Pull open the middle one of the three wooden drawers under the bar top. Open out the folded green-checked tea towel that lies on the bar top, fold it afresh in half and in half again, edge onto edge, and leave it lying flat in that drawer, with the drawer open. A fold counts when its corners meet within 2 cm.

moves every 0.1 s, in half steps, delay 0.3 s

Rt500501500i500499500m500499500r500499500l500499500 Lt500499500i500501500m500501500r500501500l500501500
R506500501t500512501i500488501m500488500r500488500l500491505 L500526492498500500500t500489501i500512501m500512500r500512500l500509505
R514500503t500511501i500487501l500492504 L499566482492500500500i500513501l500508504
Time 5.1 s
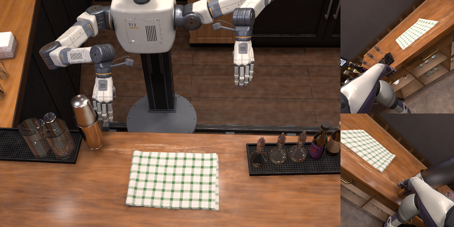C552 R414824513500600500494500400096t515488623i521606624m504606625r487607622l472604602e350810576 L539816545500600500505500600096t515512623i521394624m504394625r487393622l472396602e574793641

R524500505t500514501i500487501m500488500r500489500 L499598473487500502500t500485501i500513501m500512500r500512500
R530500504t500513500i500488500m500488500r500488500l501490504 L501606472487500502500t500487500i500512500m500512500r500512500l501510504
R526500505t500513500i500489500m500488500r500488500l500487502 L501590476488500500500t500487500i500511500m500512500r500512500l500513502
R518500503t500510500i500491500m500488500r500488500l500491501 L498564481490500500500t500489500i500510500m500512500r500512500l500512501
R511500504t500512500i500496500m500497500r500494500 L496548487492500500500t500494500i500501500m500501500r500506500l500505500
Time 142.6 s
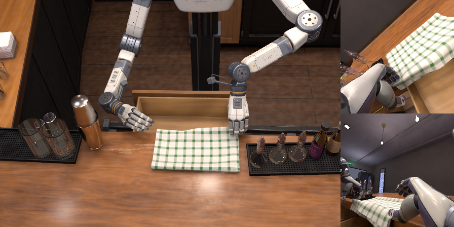C552 R450837505588532464503422437048t515515624i521578625m504578625r488579621l473581609e425835614 L532844503500600500506500600048t515485624i521422625m504421626r488421622l473419609e606779567

L497480518e504482499
L495470507e501480496
L496476501
hold
hold
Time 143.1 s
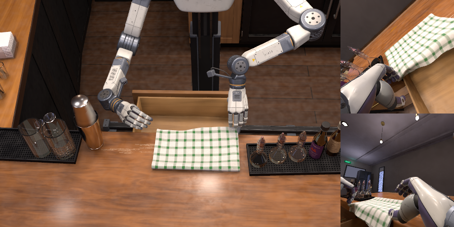C552 R450834505587534464503423436048t515515624i521578625m504578625r488579621l473581609e422835615 L531842511500600500506500600048t515485624i521422625m504421626r488421622l473419609e609777569

hold
hold
Rt500496500i500503500m500504500r500504500l500504500 L490506500490502500500t500503500i500497500m500497500r500496500l500497500
L479512502477504502500
Rt500497500m500503500r500503500 L472516507469506502500t500503500i500497500l500497500
L468516506467508502500
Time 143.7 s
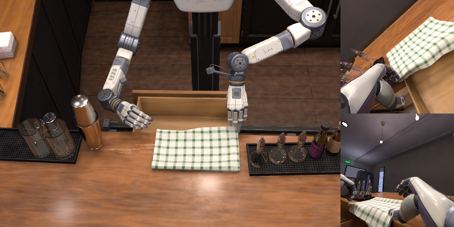C552 R450834505587534464503423436048t515515624i521578625m504578625r488579621l473581609e422835615 L531840511500600499506501600048t515485624i521422625m504421626r488421622l473419609e609777569

L466516506465508503500
L465516503464508505500e487540506
L465518503462508505500e483540505
L465514501462508505500e481540504
L467514504462506505500e478544506
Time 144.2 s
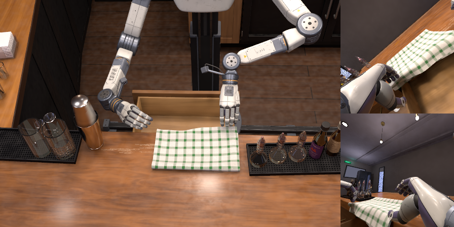C552 R450834505587534464503423436055t515512624i521581625m504582625r487582621l473585609e422835615 L523844511497596471512529595054t515488625i521418625m504418626r488418622l473415609e607784569

L469510502464506505500
L467512502464506507500
L469510500464506507500
L467510500464506507500
L468510498464504507500e463536503
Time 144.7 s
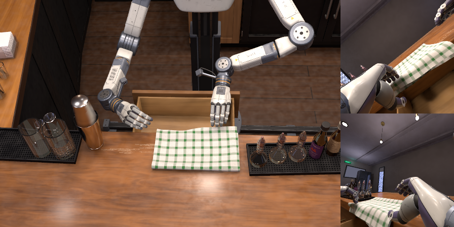C552 R450834505587534464503423436055t515512624i521581625m504582625r487582621l473585609e422835615 L514846510489581443515558580054t515488625i521418625m504418626r488418622l473415609e602795571

L465510489468504506500
L467508479475504505500
L477506469485502503500
R500500502500502502500 L488504465
R502500511498506508500 L496500467
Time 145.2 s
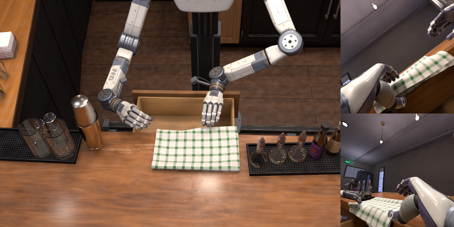C552 R450834505587534464503423436055t515512624i521581625m504582625r487582621l473585609e422835615 L505848508482560422513580558054t515488625i521418625m504418626r488418622l473415609e594805572

R506500520495510513500 L497498473
R510502524492514519500 L498490481
R514504525492516521500 L500482490
R518506522492516521500 L507476495e509482494
R521508518490518520500 L513472496e516478493
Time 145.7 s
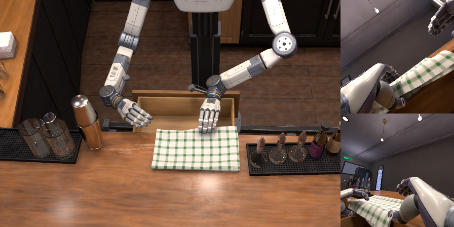C552 R451835508582539459505422437055t515512624i521581625m504582625r487582621l473585609e422836619 L502849500481556419513583554054t515488625i521418625m504418626r488418622l473415609e588807572

R528510514490518520500 L523472494
R533514510492520521500 L533476496
R539514510492520521500 L547480497500496500500
R545518509490520520500 L558486497500492500500
R549520508490518520500 L564494498500492500500e540486512
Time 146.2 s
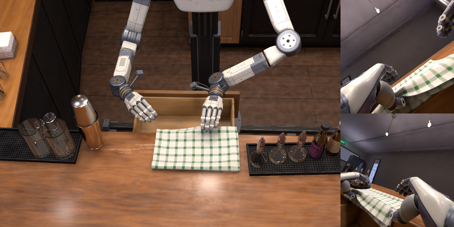C552 R456838512564550442511419442055t515512624i521581625m504582625r487582621l473585609e425841633 L507842499481556419513583555054t515488625i521418625m504418626r488418622l473415609e593802571

R554522506492518521500 L564496498500492500500e540484512
R555522502492518521500 L563496500500492500500e540488514
R557522503492518519500 L559500501500492500500e537492517
R551518502493516517500 L553500502500494500500e533492517
R541514500493512513500 L542500504500496500500e526492513
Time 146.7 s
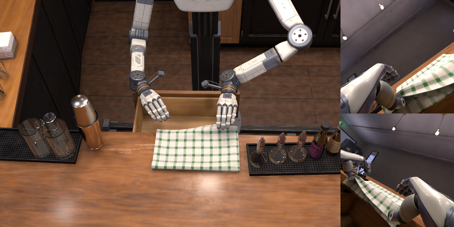C552 R468843513543556429518417446055t515512624i521581625m504582625r487582621l473585609e433845640 L523839498487556418509583555054t515488625i521418625m504418626r488418622l473415609e604799574

R524510501497506507500 L524500503
hold
L500500500
hold
hold
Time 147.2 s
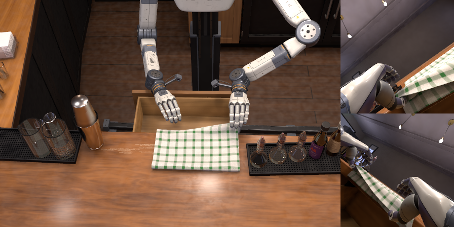C552 R476846513531556423521417448055t515512624i521581625m504582625r487582621l473585609e440846642 L532839499489556418507583555054t515488625i521418625m504418626r488418622l473415609e610797576

hold
hold
hold
hold
R502502498
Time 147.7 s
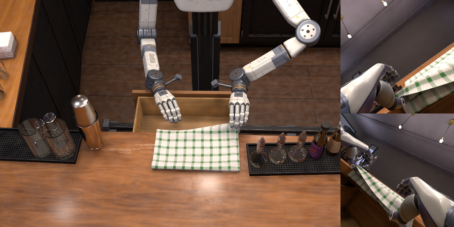C552 R476846513531556423521417448055t515512624i521581625m504582625r487582621l473585609e441846642 L532839499489556418507583556054t515488625i521418625m504418626r488418622l473415609e610797577

R521504498500496500500
R544506496500490500500
R561508491500488500500
R568512487500486500500
R564510484500486500500e501496462
R557510480500486500500e498494459
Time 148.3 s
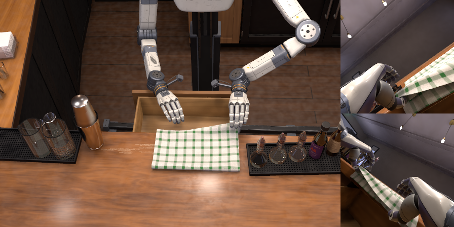C552 R482847512534556424523417449055t515512624i521581625m504582625r487582621l473585609e442846639 L532839499489556418507583556054t515488625i521418625m504418626r488418622l473415609e610797577

R546508474500488500500
R537506468500490500500
R526502468
R519500473
R512500478
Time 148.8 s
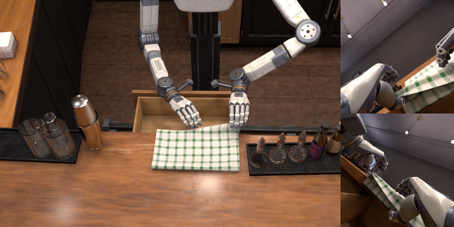C552 R497850507543556429529417452055t515512624i521581625m504582625r487582621l473585609e446845628 L532839499489556418507583556054t515488625i521418625m504418626r488418622l473415609e610797577

R508498481
R505492487e491494482 L498494500500504500500
R502484492e470492484 L500488500500510500500
R499474496e451488478 L500484500500514500500
R501468496500498500500e444484475 L500482502500516500500
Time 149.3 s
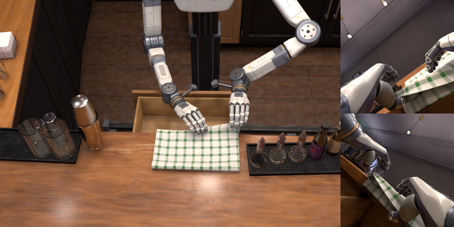C552 R501849501544556429530417453055t515512624i521581625m504582625r487582621l473585609e449844622 L532839499489556418507583556054t515488625i521418625m504418626r488418622l473415609e610797577

R503464494500494500500e449480468 L500482502500518500500
R510462492500492500500e467482469 L500484502500518500500
R520462494500492500500e485486473 L502486500500514500500
R527464497500492500500e496490477 L502488500500510500500
R531470500500492500500e502490480 L502492502500506500500
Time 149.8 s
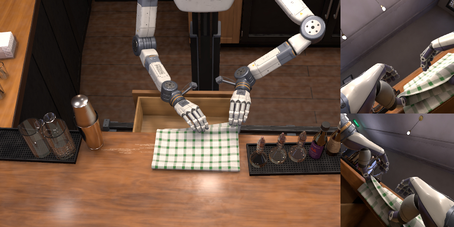C552 R502842499545556431531417453055t515512624i521581625m504582625r487582621l473585609e437839616 L531835499478556420515583554054t515488625i521418625m504418626r488418622l473415609e616792578

R532476504500492500500e511496486
R530480504e520500494
R524488503
R516494503500498500500 L500500508500502502500
L501502518500506502500
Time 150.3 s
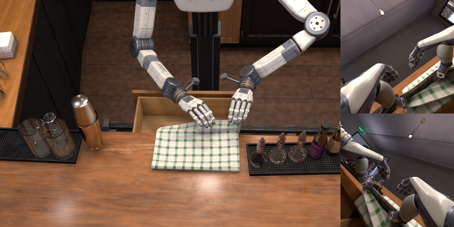C552 R509834499550556434534417456055t515512624i521581625m504582625r487582621l473585609e438838612 L531833500473556422519583553054t515488625i521418625m504418626r488418622l473415609e618790579

R500498500 L503502527500506500500
L502504531
L500514533500502500500
L500522533
L499526526
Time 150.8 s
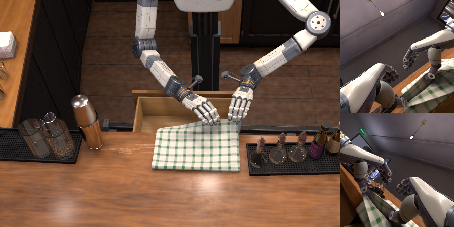C552 R512833499551556434535417456055t515512624i521581625m504582625r487582621l473585609e440838611 L531833503471556422520583552054t515488625i521418625m504418626r488418622l473415609e619790580

L499526518e496510501
L497516507
L498506502
hold
hold
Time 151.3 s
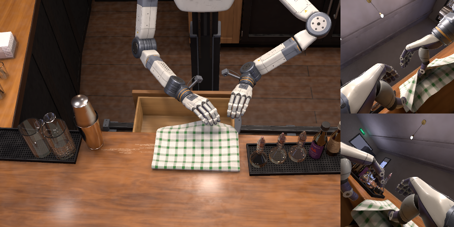C552 R512833499551556434535417456055t515512624i521581625m504582625r487582621l473585609e440838611 L531838510470556423520583552054t515488625i521418625m504418626r488418622l473415609e620793583

hold
hold
hold
hold
hold
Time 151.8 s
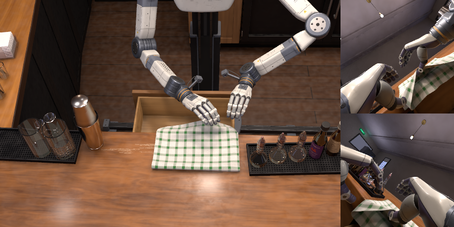C552 R512833499551556434535417456055t515512624i521581625m504582625r487582621l473585609e440838611 L531839510470556423520583552054t515488625i521418625m504418626r488418622l473415609e620793582

hold
L500502500t500501500m500499500
L499514496504494499500t500510500i500490500m500490500r500490500l500491498
L496528489507486497500
L493538482507484497500
L494542478507488497500
L496542477504494499500e472518486
L498538477e476514489
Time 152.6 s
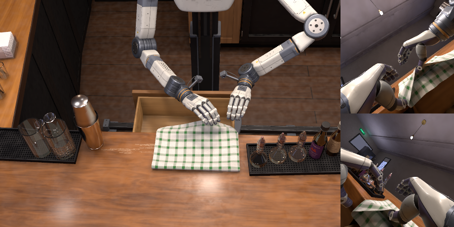C552 R512833499551556434535417456055t515512624i521581625m504582625r487582621l473585609e440838611 L531843509475558423518581556072t515496625i521409626m504410626r488409622l473407608e616796581

L499530473e478512490
L497522471
L497512471
L499504471
L500500478
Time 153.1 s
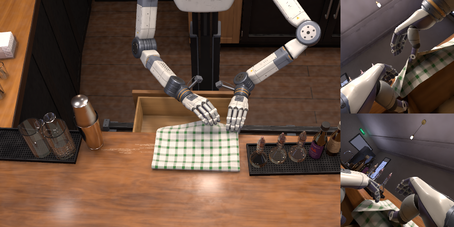C552 R512833499551556434535417456055t515512624i521581625m504582625r487582621l473585609e440838611 L530852503479560423516580558074t515498624i521408625m504409626r488408622l473406608e611800579

L499498482
L498492489
L499484496
L500478500
L502478502
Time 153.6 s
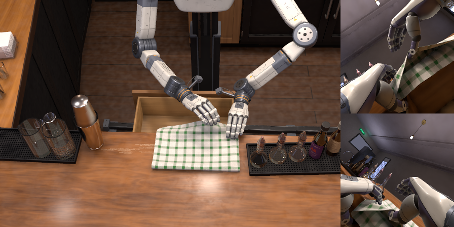C552 R512833499551556434535417456055t515512624i521581625m504582625r487582621l473585609e440838611 L529853497479560423516580558074t515498624i521408625m504409626r488408622l473406608e608800577

L501476504e509484498
L501474506e511482498
L503472507498498500500e508488500
R498500502 L502474511496496501500e510492502
R492500511 L502470509496496501500
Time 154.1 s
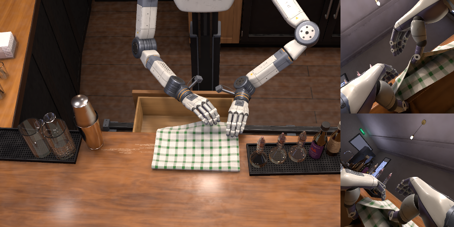C552 R512833499551556434535417456055t515512624i521581625m504582625r487582621l473585609e440838611 L529847497479560423516580558074t515498624i521408625m504409626r488408622l473406608e610797577

R484502519500502500500 L505466507496496501500
R478502528500504500500 L505464505496496501500
R477506534500506498500 L504468503496496501500
R479514537500508500500 L502472498
R481524535500510500500 L502476498498498500500
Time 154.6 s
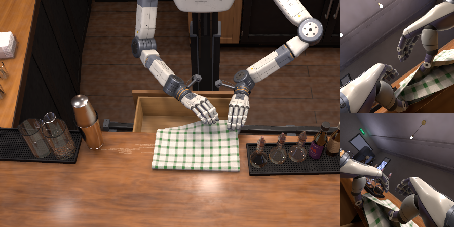C552 R510833502550556434534417456055t515512624i521581625m504582625r487582621l473585609e439840616 L530839498481558421513582556074t515498625i521408625m504409626r488408622l473406608e613795577

R486538528500510500500 L502486498498498500500
R493544517500510500500
R497544507500508500500 L500500498
R500538502500506500500
R498524500 L500500500
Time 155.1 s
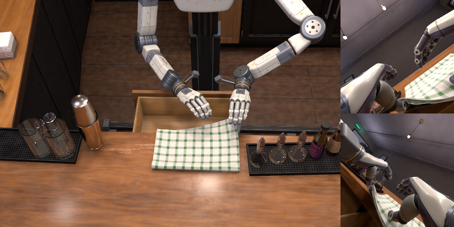C552 R505838510546556431531417454055t515512624i521581625m504582625r487582621l473585609e440844626 L531833498482556419512583555074t515498625i521408625m504409626r488408622l473406608e614793577

hold
hold
hold
R502500500
L500500500t500494500i500506500m500506500r500505500l500508502
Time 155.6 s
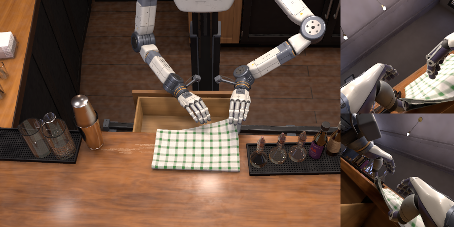C552 R504845511542556429529417452055t515512624i521581625m504582625r487582621l473585609e437844628 L531833498482556419512583554074t515498625i521408625m504409626r488408622l473406608e614793578

L497496504t500488500i500512500m500512500r500511500l500516502
L493492507i500512500m500512500r500511500l500515501
L488488508t500489500i500512500m500512500r500512500l500511500
L486490508t500490500i500512500m500512500r500512500l500503500e493494493
L487494504t500491500i500505500m500506500r500510500l500504500
L486500499t500496500i500505500m500505500l500504500
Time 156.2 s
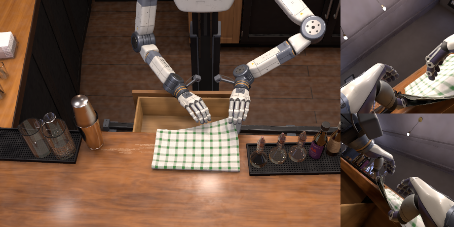C552 R505845511542556429529417452055t515512624i521581625m504582625r487582621l473585609e438844628 L530832499482556419512583554052t515488625i521420625m504420626r488418622l473422609e614793577

L489504496t500494499i500505499m500503499r500508500l500508500
L491504494t500497500i500502500m500502500r500501500l500501500
L495506493t500490498i500505499m500503499r500505500l500505500
L497508495t500501500i500499500m501500500r500498500l500499500
L500508500t499501500m500499500r500498500l500498500
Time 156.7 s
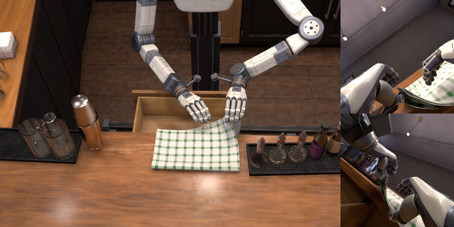C552 R505845511542556429529417452055t515512624i521581625m504582625r487582621l473585609e437843628 L527832500482556419512583554031t515477624i521431625m504431625r488432622l473430609e611793576

hold
L502504502m500499500
L502506502
L501508504
hold
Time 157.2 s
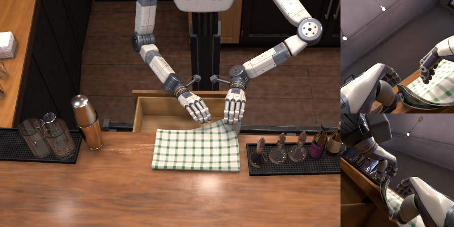C552 R505845511542556429529417452055t515512624i521581625m504582625r487582621l473585609e437843628 L526833499482556419512583554029t515476624i521431625m504431625r488431622l473429609e611794576

L500504502
hold
hold
hold
hold
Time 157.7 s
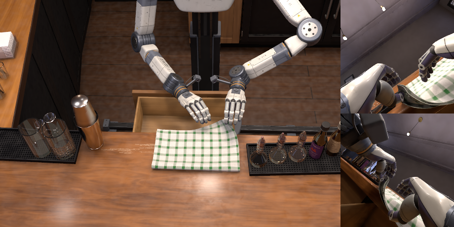C552 R505845511542556429529417452055t515512624i521581625m504582625r487582621l473585609e437843627 L527835500482556419512583554030t515476624i521431625m504430625r488430622l473428609e611795576

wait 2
L507504503
L517510505
L523516508
L523518508
L521522508e507502507
L517524507e505502505
L509522508
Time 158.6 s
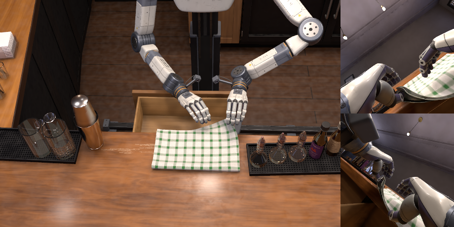C552 R505845511542556429529417452055t515512624i521581625m504582625r487582621l473585609e437843627 L529836501482556419512583554030t515476624i521431625m504430625r488430622l473428609e613795578

L504520511
L500514512
L497510514
L491504513
L490500510
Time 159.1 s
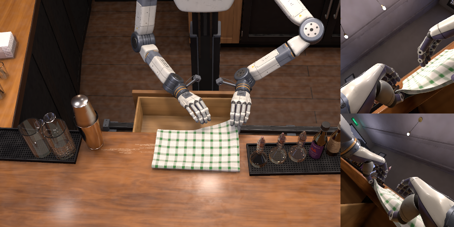C552 R505845511542556429529417452055t515512624i521581625m504582625r487582621l473585609e437843627 L533842503482556419512583554030t515476624i521431625m504430625r488430622l473428609e614797579

L492500509
L493500507
hold
hold
hold
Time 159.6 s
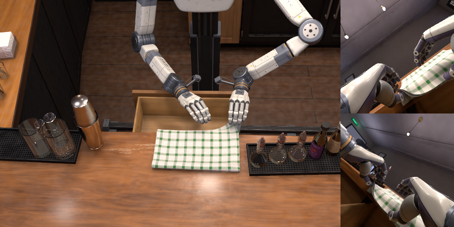C552 R505845511542556429529417452055t515512624i521581625m504582625r487582621l473585609e437843628 L531843506482556419512583555030t515476624i521431625m504430625r488430622l473428609e613799580

hold
L499498496
L498496491
L498494487
L498494487
L500496488
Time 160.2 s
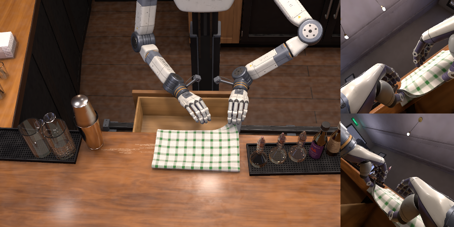C552 R505845511542556429529417452055t515512624i521581625m504582625r487582621l473585609e437843628 L531843506482556419512583554030t515476624i521431625m504430625r488430622l473428609e613799580

L502498490
L502498492
hold
L500500500
hold
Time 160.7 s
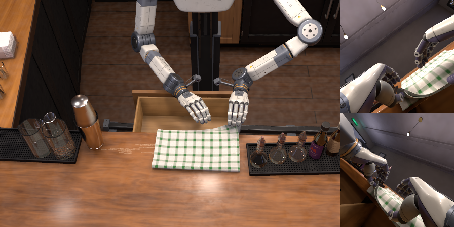C552 R505845511542556429529417452055t515512624i521581625m504582625r487582621l473585609e437843628 L531842503482556419512583554030t515476624i521431625m504430625r488430622l473428609e613798579

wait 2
L500502500t500495500i500504500m500505500r500506500l500505500
L502506502
L502506502r500506500
L502506502t500496500i500504500m500505500r500506500l500505500
L502506502i500504500m500505500r500506500l500505500e496498497
L499506504t500497500i500504500m500505500r500506500l500505500
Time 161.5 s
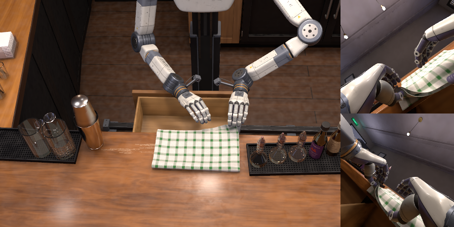C552 R505845511542556429529417452055t515512624i521581625m504582625r487582621l473585609e437843628 L531843503482556419512583554021t515471624i521435625m504435625r488436622l473433609e613798579

L499506504t500496500i500504500m500505500r500506499l500506500
L501506504t500496500i500504500m500505500r500506500l500506500
L501506504t500496500i500504500m500505500r500506500l500506500
L502504502t500496500i500504500m500505500r500505500l500506500
L502504502t500496500i500504500m500505500r500506500l500506500
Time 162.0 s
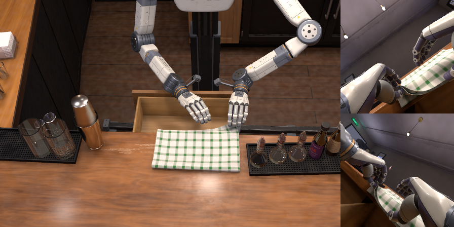C552 R505845511542556429529417452055t515512624i521581625m504582625r487582621l473585609e437843627 L531844504482556419512583555009t515466624i521440625m504443625r487445622l473441610e612798579

Lt500496500i500504500m500505500l500506500
Lt500495500i500505500m500505500
Lt500494500i500505500m500506500l500503499
L500492500t500492499i500506499m500505499
L498486500t500496499i500507499
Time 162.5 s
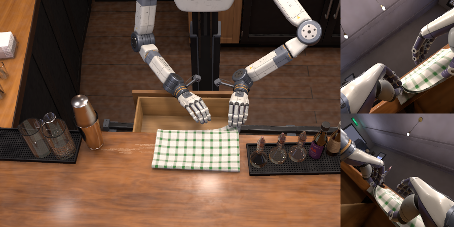C552 R505845511542556429529417452055t515512624i521581625m504582625r487582621l473585609e437843627 L531845504482556419512583554001t515463625i521445626m504448626r487452622l473449610e612799579

L498480498t501487496i499506498m501505497
L498476498t502475491i498512495m501509495
L495470493t504464484i498516493m501512494
L494466489t504461482i499517492m501512493e500482490
L491466484e496482487
